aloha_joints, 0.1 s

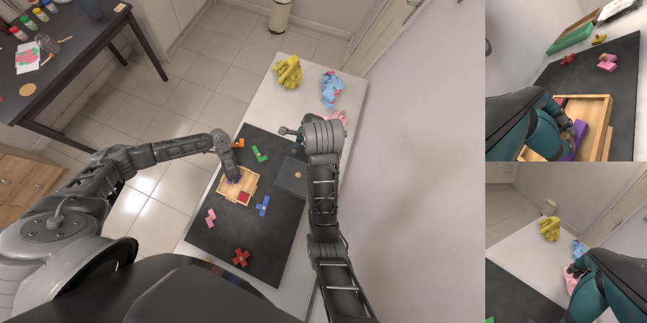R joints 27 2 -31 113 -3 -103 30, 527 -55 310, 0 0 -100, 100 0 0, 96, tips 15 -12 123, 21 106 124, 4 106 125, -13 107 122. L joints 28 42 -60 93 89 -77 -100, 343 142 49, -2 -9 -100, 69 72 -8, 5, tips 13 -35 124, 24 -52 125, 7 -57 125, -10 -43 56. Torso joints 449. Camera 207 21 824, 28 13 -95, 41 -91 0
[0.485, 0.729, -1.043, 1.629, 1.549, -1.350, -1.745, 0.05, 0.013, -0.035, 0.124, 0.024, -0.052, 0.125, 0.007, -0.057, 0.125, -0.010, -0.043, 0.056, 0.473, 0.043, -0.539, 1.968, -0.052, -1.797, 0.526, 1.00, 0.015, -0.012, 0.123, 0.021, 0.106, 0.124, 0.004, 0.106, 0.125, -0.013, 0.107, 0.122, 0.449]

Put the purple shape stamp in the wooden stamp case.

[0.482, 0.727, -1.045, 1.626, 1.547, -1.347, -1.747, 0.00, 0.012, -0.045, 0.121, 0.023, -0.051, 0.125, 0.006, -0.048, 0.121, -0.011, -0.042, 0.056, 0.473, 0.043, -0.539, 1.968, -0.052, -1.797, 0.526, 1.00, 0.015, -0.012, 0.123, 0.021, 0.106, 0.124, 0.004, 0.106, 0.125, -0.013, 0.107, 0.122, 0.449]
